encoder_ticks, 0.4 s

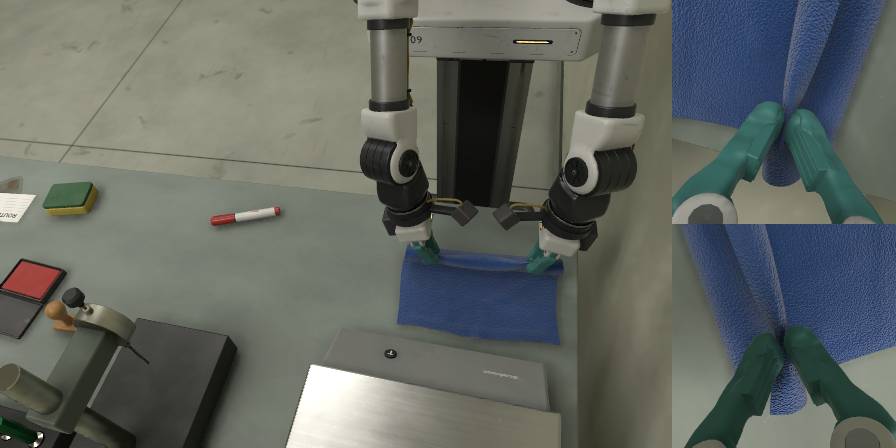R joints -17 52 -6 96 45 28 61, 501 -31 69, 11 29 -95, 99 4 13, 2. L joints -4 49 -3 103 38 25 58, 492 128 69, 13 -23 -97, -99 -3 -12, 3. Torso joints 816. Camera 955 46 764, -55 -27 -79, -26 95 -15
1853,2645,1981,3144,2562,2367,2740,2,2008,2608,2014,3215,2480,2334,2713,3,816

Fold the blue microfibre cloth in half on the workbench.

1859,2800,1956,2917,2545,2423,2786,0,1999,2750,1994,3013,2471,2373,2745,2,816
